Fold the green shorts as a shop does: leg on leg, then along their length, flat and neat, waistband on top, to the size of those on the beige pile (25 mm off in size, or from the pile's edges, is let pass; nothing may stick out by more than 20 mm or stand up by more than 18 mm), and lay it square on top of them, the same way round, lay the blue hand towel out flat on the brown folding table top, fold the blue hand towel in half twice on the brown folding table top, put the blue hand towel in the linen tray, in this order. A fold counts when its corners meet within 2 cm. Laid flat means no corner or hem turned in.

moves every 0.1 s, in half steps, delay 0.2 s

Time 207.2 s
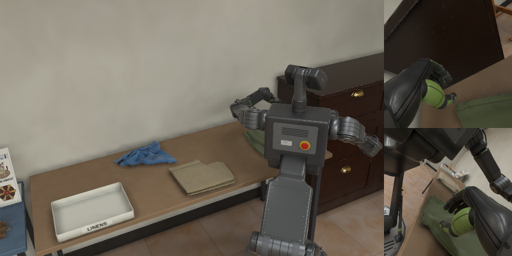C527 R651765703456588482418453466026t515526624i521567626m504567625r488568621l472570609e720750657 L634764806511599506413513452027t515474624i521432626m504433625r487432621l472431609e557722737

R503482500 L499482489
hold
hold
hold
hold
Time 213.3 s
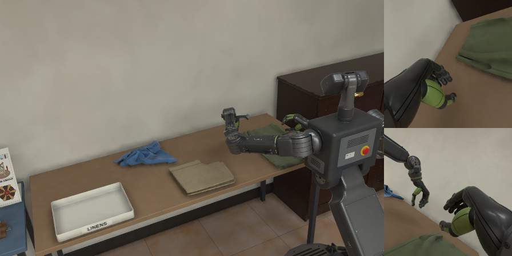C527 R623744712429558540455419537026t515526624i521567626m504567625r488568621l472570609e738764673 L553759738503599514474514404027t515474624i521432626m504433625r487432621l472431609e542720634

R544560481481510466500e513502484
R540554476484508469500e511502486
R537544476486504473500e509502489
R533536478488502477500
R526528480490502481500e505500494
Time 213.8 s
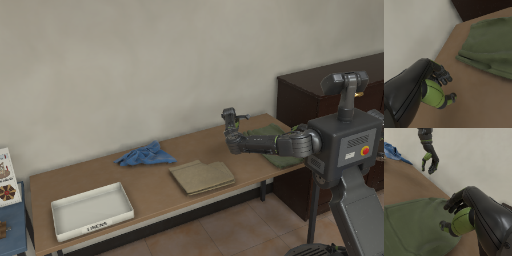C527 R635762708455583534438444555026t515526624i521567626m504567625r488568621l472570609e742765668 L553759738503599514474514404027t515474624i521432626m504433625r487432621l472431609e542720634

R519520482493500484500
R513512487495500491500
R507504495498500496500e498502496
hold
R501498498
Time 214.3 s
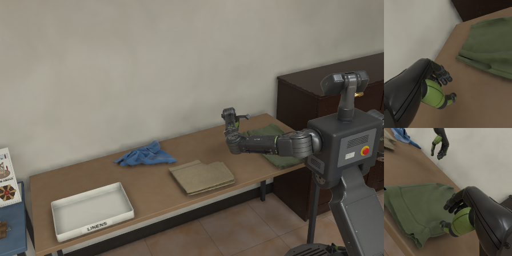C527 R641769703468591527432458560026t515526624i521567626m504567625r488568621l472570609e744765666 L553759738503599514474514404027t515474624i521432626m504433625r487432621l472431609e543720634

hold
hold
Rt500490500i500510500m500510500r500510500l500510500 L514498480503498500500t500510500i500490500m500489500r500489500l500489500
Rt500478500i500522500m500518500r500516501l500522499 L528498459506496499500t500522500i500478500m500482500r500479501l499478499
Rt500475500i500525500m500523500r500523501l499523498 L546500437506494499500t500525500i500475500m500477500r500480501l499477498
R501498496m500517500r500518500l501515497 L560502423507494498500m500483500r500484500l501485497
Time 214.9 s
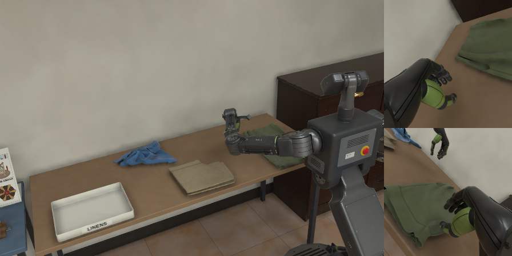C527 R641769704468591527432458560036t515521625i521573626m504572625r488573622l472575610e744766665 L555759735503599515475515404037t515479625i521427626m504427625r487427622l472424610e541720632

R501500496m500511499r500511499 L567506418510492498500r500491499
R501502496m500505500l501502499 L567506418510492498500
R499502494 L568510416510492498500
R499502494 L567514418510492498500
R499502494 L563516425510492498500
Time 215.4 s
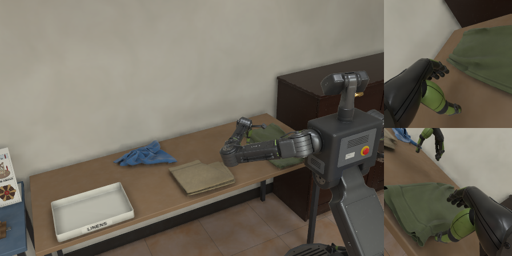C527 R641769703468591528432458559080t515500625i521594626m504594625r488594622l473595607e744766665 L571760714503597524482524405080t515501624i521406626m504406626r487406622l472404607e534724613

R498502496 L561518431510492498500
R499504494 L559518437510492498500e505526465
R501504493 L555516442511490499500
R499504492 L553518445511490499500
R498504490 L552520449510492498500
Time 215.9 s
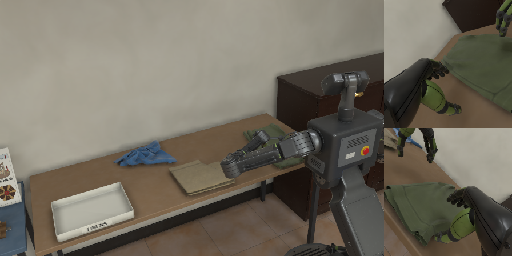C527 R641771702468591528432458559080t515499624i521594626m504595626r488595622l473594607e744767664 L586765697503594533490533406080t515501624i521406626m504406626r487405622l473404607e533731599

R498504490 L548520457508492499500
R499508489 L546522463508492499500
R498518480 L548526467506496499500
R496526471 L550532471e526540500
R495532465 L547538474
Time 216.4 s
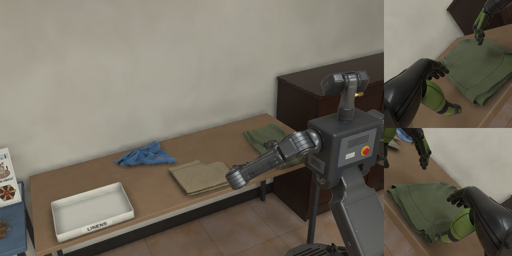C527 R640773699468591528432458559080t515499624i521594626m504595626r488595622l473594607e743768661 L600771683501591542499542409080t515501624i521406626m504406626r487405622l473404607e539743593

R495536465 L539542477
R496536473 L527542483
R500532484 L515540491
R502530491 L505536497
R503528497 L501530498
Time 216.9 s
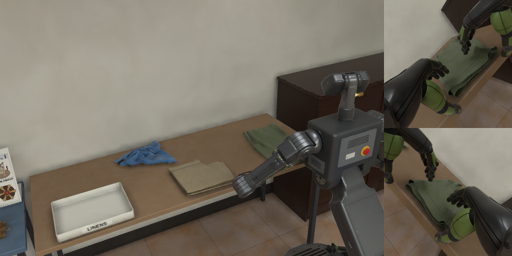C527 R639782691468591528432458559080t515499624i521594626m504595626r488595622l473594607e744771651 L610782677501590543499543410080t515501624i521406626m504406626r487405622l473404607e546753591

R501528498 L501526498
R500524497 L500524500
R500518497 L499518502
R500512500 L499512502
R500508500 L502508501
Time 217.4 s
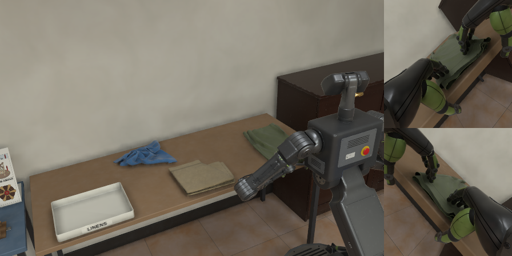C527 R639790689468591527432458559080t515499624i521594626m504595626r488595622l473594607e745771647 L611790677501590543498543410080t515501624i521406626m504406626r487405622l473404607e548756588

R500506500 L502506501
hold
hold
R499502502 L500502500
Rm500499500 L500506500
R501502498 L500504497i500501500m500499500
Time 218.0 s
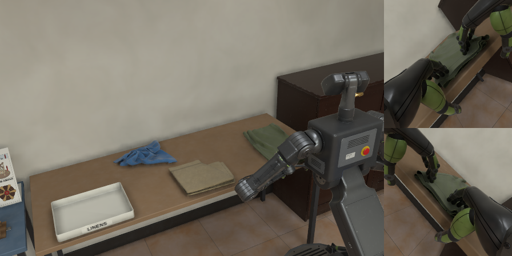C527 R639791689468590528432457559080t515499624i521594626m504595626r488595622l473594607e745771645 L611791677501590543498543410081t515501624i521405626m504406625r487405622l473404607e549756588

R503502497 L501502496
R505502491i501499499 L503504493i500502500e499498502
R509500486m499499499 L507504488m500501500
R510500482 L510502482i501503500
R508500481 L509502479m500502500
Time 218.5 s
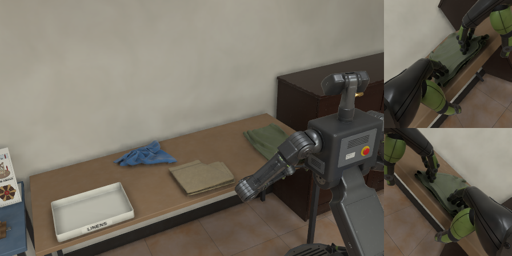C527 R639792689468590528432457559081t515499624i521595625m504595626r488595622l473594607e746771644 L611792676501590543498543410082t515501624i521404625m504404625r487405621l473404607e549756587

R506500487i500498501m500498500 L507502485i501504500
Lm500503500
hold
Ri500498501m501498501
Li500503501
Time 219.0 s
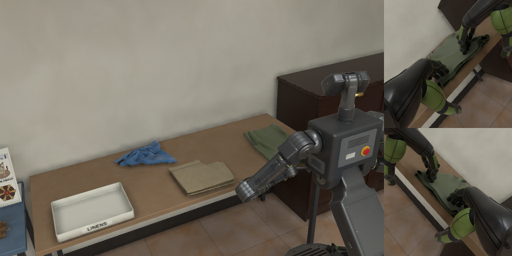C527 R641792685468590528432457559080t515499624i521595625m503594625r488595622l473594607e748770641 L613792673501590543499543410081t515501624i521405625m504405625r487405621l473404607e549757585

R501502498e502498504 L501502496
R504502495i500498500 L503502493
R505502491m500499500 L504502488m500503500
R507502488 L504502485
R507500485 L505502484i499504500
R507500485 L508502484
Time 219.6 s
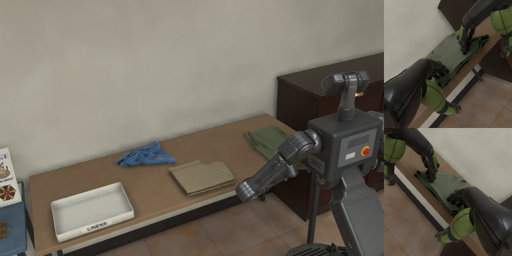C527 R642792684467590528432457559080t515499624i521595625m504594625r488595622l473595607e749770641 L613792672501590543499543410081t515501624i521405625m504405625r487405621l473404607e549757585

R507502485i500497500 L507502485
R506502487 L507504485i500503501
R504502488 L504504488m501502501
R503500493 L505502491
R501500496 Li500503501
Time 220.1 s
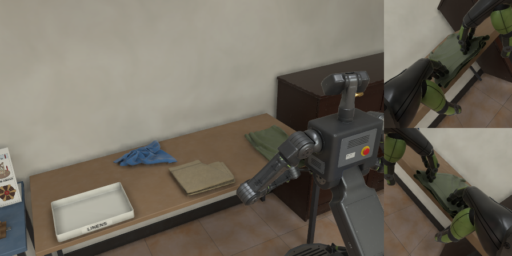C527 R643792680468590528432457559080t515499624i521594625m504594625r488595622l473595607e751769637 L615792668501590543499543410080t515501624i521406625m504406625r487405621l473404607e550757582

L503504497i500502500m500502500
hold
Ri500498501
hold
Lm500501500
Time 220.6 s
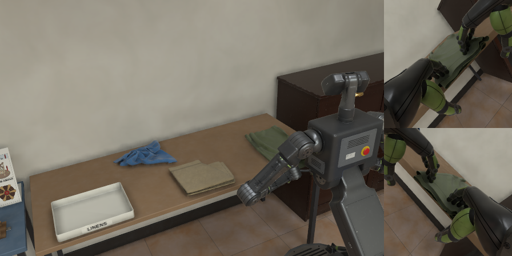C527 R644792679468590528432457559080t515499624i521594625m504594625r488595622l473595607e751769636 L616792666501590543499543410080t515501624i521406625m504406625r487405621l473404607e551758581

R502498501502500501500 L498500499500500500500i501502501
R502494501503502503500i500499500 L498496499503500500500
R500492503505502504500 L498492499506498499500
R500490503507502508500 L500488500508498499500
R500492503510502510500i500501500m500501500 L499490502513498500500i500500499
R500494503513502513500 L499494502517498501500i499498499m500499500
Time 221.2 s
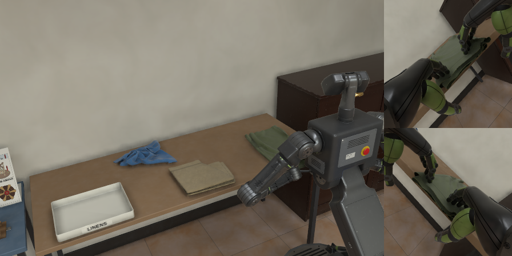C527 R644791679466589530433455559079t515499624i521593626m504594625r488595622l473595607e751769634 L615791666500589546499546411079t515501624i522407626m504406625r487405621l473404607e551757580

R499498502515502517500 L499498502523496500500e507502482
R499500502518502519500 L500502503526496500500
R499500502519504521500 L500502503527498501500
R499500502519504521500 L501502506527498501500
R497502503516502518500 L501502506526498500500
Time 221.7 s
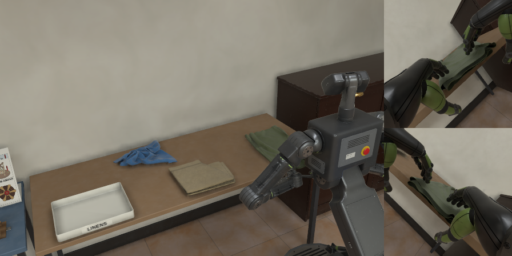C527 R644789680454577543443437552080t515499624i521594626m504594625r488595622l473595607e752767621 L615789667499578563501563422080t515501624i521406625m504406625r487405621l473404607e552758575

R497504503515500517500 L499500504523498500500
R497504503513500513500 L499500504518498500500
R499504502508502509500 L499502504513500500500
R500500503 L502502504506500499500
R500500503502500501500 L502500504
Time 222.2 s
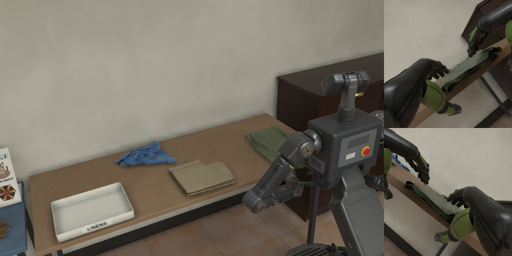C527 R643789680444564553454423544080t515499624i521594626m504594625r488595622l473595607e732765592 L615789668497563577502577437080t515501624i521406625m504406625r487405621l473404607e556760573

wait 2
R502498501
hold
L499500504
L498502506
hold
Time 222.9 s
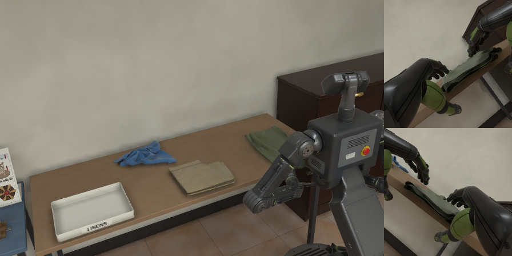C527 R643789680443561555456421542080t515499625i521594626m504594625r488595622l473595607e727764588 L615789669497561579502579439080t515501624i521406625m504406625r487405621l473404607e556761573

hold
R499500504t500502500i500499500m500498500r500497500l500497501 L499498504t500498500i500503500m500502500r500503500l500502501
R497500507t500511500i500490500m500488500r500488500l500488502 L498498506t500488500i500512500m500512500r500512500l500511502
R498500509t500511500i500490500r500488500l500488502 L498498509i500513500r500512500l500511502
R499498507t500511500i500490500m500488500r500488500l500489500 L498500509t500489500i500512500m500512500r500512500l500512501
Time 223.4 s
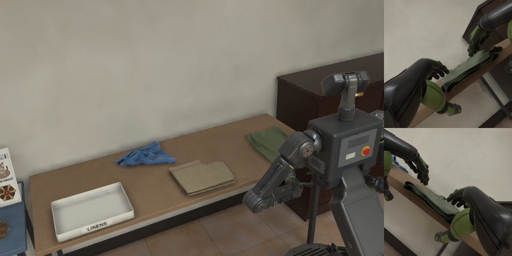C527 R643789681443561555456421542078t515501625i521593626m504593625r488593621l473592608e727764588 L615790669497561579502579439078t515500624i521408625m504407625r487407621l473406607e556761573

R499500507t500510500i500490500m500495500r500495500l500497499 L499500507t500490500i500505500m500505500r500505500
R497500507t500508500i500496500m500495500r500495500l500497500 L499498507t500497500i500505500m500505500r500505500l500505500
Rt500502500i500495500m500495500r500496500 Lt500498500i500504500m500505500r500504500l500503500
Rt500498500i500499500m500499500r500495500l500497500 L500500503t500497500
Rt501506499i500493499m500498499r500494500l500495500 Lt501492499i500503499m500502499
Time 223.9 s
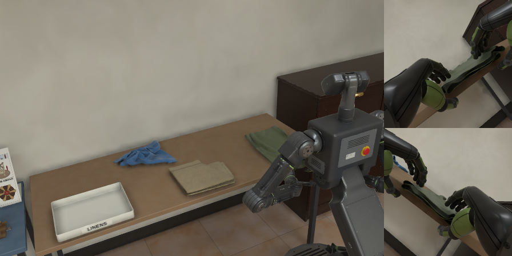C527 R642789682443561555456421542047t515517625i521578626m504579626r488579622l473579609e728766590 L614789671497561579502579439048t515485625i521422625m504421626r487421622l473421609e556761574

Rt500503500i500498500m500499500r500499500l499500500 Lt500497500i500501500m500501500
Rt501507499i500495499m500496499r500495500l500496500
Rt500499500i500502500m500499500r500502500l500503500
R499500504 Lt500501500i500499500
R499502504
hold
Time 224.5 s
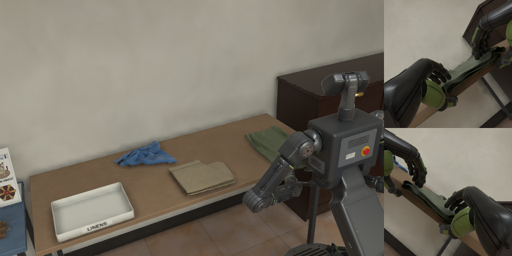C527 R642789682443561555456421542038t515521624i521573625m504574625r488572622l473575609e728766590 L614789671497561579502579439041t515481624i521425625m504425625r487424622l473422609e556761574

R500500503
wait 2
R499500504t500505500i500495500m500496500r500495500l500496500 L498500506t500495500i500504500m500505500r500505500l500505500
R498500506 L497498507
R498498506i500495500m500496500r500495500l500496500 L498498506t500495500i500504500m500505500r500505500l500505500
Rt500504500i500495500m500496500r500495500l500496500 Lt500496500i500504500m500505500r500505500l500505500
